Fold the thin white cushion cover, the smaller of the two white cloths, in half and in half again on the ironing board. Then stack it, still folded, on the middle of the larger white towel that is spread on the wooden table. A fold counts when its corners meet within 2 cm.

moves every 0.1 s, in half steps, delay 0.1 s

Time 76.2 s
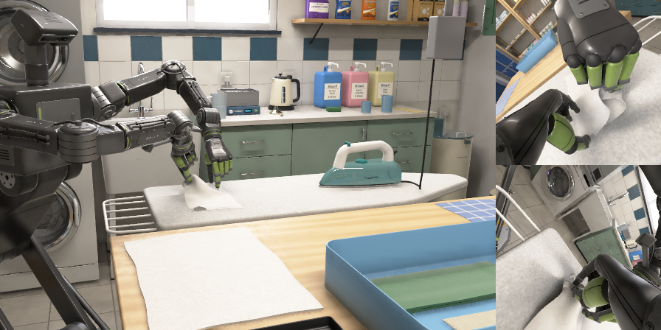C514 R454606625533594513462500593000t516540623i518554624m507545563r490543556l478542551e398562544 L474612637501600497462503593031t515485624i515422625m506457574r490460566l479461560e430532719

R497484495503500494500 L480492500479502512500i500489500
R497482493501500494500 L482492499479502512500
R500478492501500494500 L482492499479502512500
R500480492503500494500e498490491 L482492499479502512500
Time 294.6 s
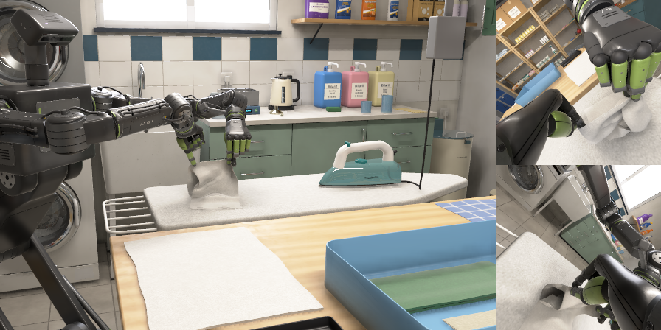C514 R460590613528595515487488598000t515539625i518552626m507545563r490543556l478542551e395555536 L489591614497598480488520597000t507447620i520467618m507454562r490457556l478458551e443564706

R500510455 L502510458
R500508459 L501510464
R500506469 L501508472
R499504484
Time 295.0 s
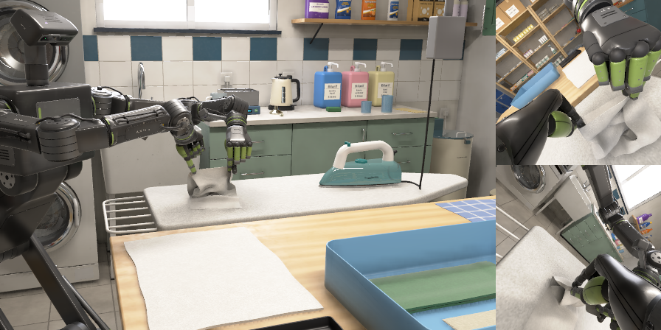C514 R460593604528595516487488598000t515539625i518552626m507545563r490543556l478542551e392558531 L489594606497598480488520597000t507447620i520467618m507454562r490457556l478458551e446565699

Re500492500 L499498496
hold
R496496499 L496498499
hold
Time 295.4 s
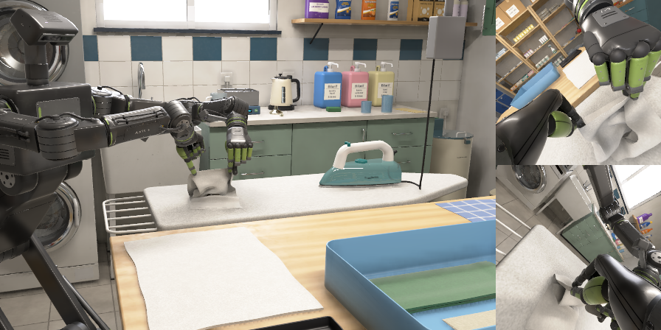C514 R461594604528595515487488598000t515539625i518552626m507545563r490543556l478542551e392557530 L490595605498598480488520597000t507447620i520467618m507454562r490457556l478458551e446565698

hold
hold
R498506487 L498506489
R499514475 L500516478500502502500
R498522467 L500524467499502504500
